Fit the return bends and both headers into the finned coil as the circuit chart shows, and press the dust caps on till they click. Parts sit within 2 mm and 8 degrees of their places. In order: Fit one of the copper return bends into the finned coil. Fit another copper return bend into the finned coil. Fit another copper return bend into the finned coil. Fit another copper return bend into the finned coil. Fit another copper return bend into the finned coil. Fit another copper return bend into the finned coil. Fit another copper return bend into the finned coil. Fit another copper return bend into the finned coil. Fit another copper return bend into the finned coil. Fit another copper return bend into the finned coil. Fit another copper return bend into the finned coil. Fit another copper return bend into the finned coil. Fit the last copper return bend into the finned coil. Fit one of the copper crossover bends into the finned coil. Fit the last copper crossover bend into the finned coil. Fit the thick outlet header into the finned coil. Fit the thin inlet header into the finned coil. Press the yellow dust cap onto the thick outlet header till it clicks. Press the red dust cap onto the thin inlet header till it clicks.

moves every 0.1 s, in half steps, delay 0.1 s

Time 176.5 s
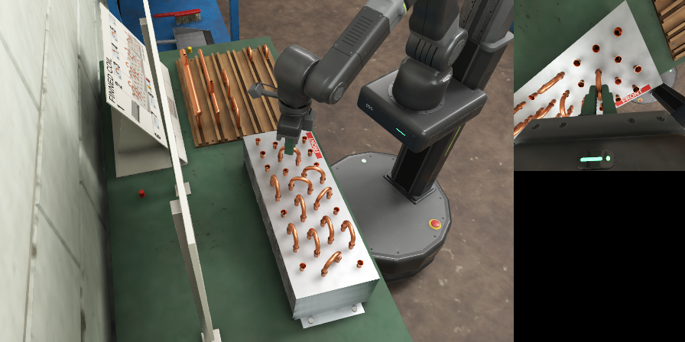C551 R519692422500600500526500596009e582579464

R503510501
R503510501
hold
hold
R501498502
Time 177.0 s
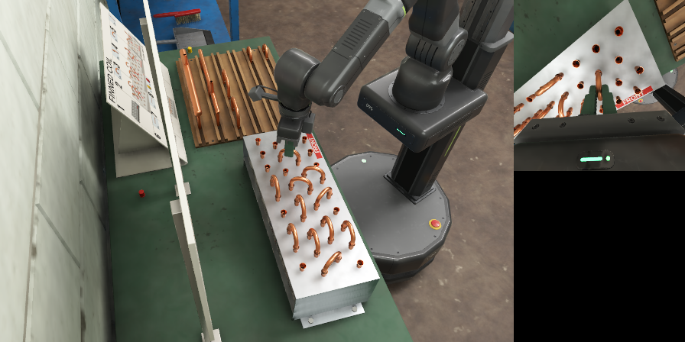C551 R519693422500600500526500596009e581579463

hold
hold
hold
R503500501500500500517
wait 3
